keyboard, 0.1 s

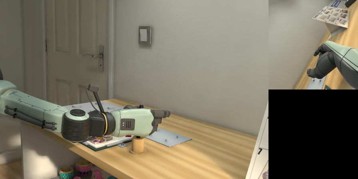R 58 234 914, 40 6 91, 92 2 -40, 38, tips 20 24 149, 20 111 150, 8 52 90, -14 48 80. Camera 1140, 0 18 98, 100 -3 0

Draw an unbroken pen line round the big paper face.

> x4 index 0 -1 0
